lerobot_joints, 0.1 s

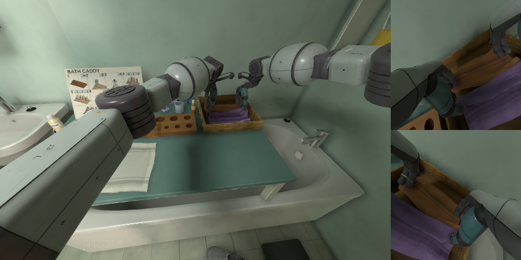R joints -47 144 57 58 105 -51 18, 962 -366 71, -25 0 -97, 97 1 -25, 52, tips 21 22 153, 30 94 154, 6 94 154. L joints 116 -5 -84 39 65 -73 47, 956 -172 73, -25 -1 -97, -97 -1 25, 53, tips 21 -21 153, 29 -94 155, 6 -94 154. Torso joints 369. Base. Head -6 41. Camera 240 -8 526, 75 -7 -66, -10 -100 0
{"right_j1.pos": -47.2, "right_j2.pos": 143.7, "right_j3.pos": 57.1, "right_j4.pos": 57.8, "right_j5.pos": 105.0, "right_j6.pos": -51.4, "right_j7.pos": 18.5, "right_grip.pos": 44, "right_thumb_x.pos": 21.5, "right_thumb_y.pos": 21.5, "right_thumb_z.pos": 153.2, "right_index_x.pos": 29.9, "right_index_y.pos": 94.2, "right_index_z.pos": 154.4, "right_middle_x.pos": 5.9, "right_middle_y.pos": 94.4, "right_middle_z.pos": 154.4, "left_j1.pos": 115.9, "left_j2.pos": -5.5, "left_j3.pos": -83.9, "left_j4.pos": 38.7, "left_j5.pos": 65.0, "left_j6.pos": -73.3, "left_j7.pos": 47.0, "left_grip.pos": 44, "left_thumb_x.pos": 21.2, "left_thumb_y.pos": -21.1, "left_thumb_z.pos": 152.9, "left_index_x.pos": 29.4, "left_index_y.pos": -94.1, "left_index_z.pos": 154.5, "left_middle_x.pos": 5.8, "left_middle_y.pos": -94.2, "left_middle_z.pos": 154.2, "t1.pos": 369.1, "forward.pos": 0.0, "left.pos": 0.0, "turn_left.pos": 0.0, "pan.pos": -5.7, "tilt.pos": 41.4}

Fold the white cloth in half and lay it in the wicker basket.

{"right_j1.pos": -46.7, "right_j2.pos": 143.9, "right_j3.pos": 57.2, "right_j4.pos": 57.6, "right_j5.pos": 104.5, "right_j6.pos": -50.6, "right_j7.pos": 18.7, "right_grip.pos": 44, "right_thumb_x.pos": 21.3, "right_thumb_y.pos": 21.7, "right_thumb_z.pos": 153.2, "right_index_x.pos": 29.6, "right_index_y.pos": 95.0, "right_index_z.pos": 154.5, "right_middle_x.pos": 5.8, "right_middle_y.pos": 94.9, "right_middle_z.pos": 154.1, "left_j1.pos": 116.4, "left_j2.pos": -5.6, "left_j3.pos": -84.1, "left_j4.pos": 38.7, "left_j5.pos": 64.0, "left_j6.pos": -72.5, "left_j7.pos": 47.4, "left_grip.pos": 44, "left_thumb_x.pos": 21.3, "left_thumb_y.pos": -20.6, "left_thumb_z.pos": 152.9, "left_index_x.pos": 29.4, "left_index_y.pos": -94.0, "left_index_z.pos": 154.5, "left_middle_x.pos": 5.8, "left_middle_y.pos": -94.6, "left_middle_z.pos": 154.0, "t1.pos": 369.2, "forward.pos": 0.0, "left.pos": 0.0, "turn_left.pos": 0.0, "pan.pos": -5.7, "tilt.pos": 41.4}
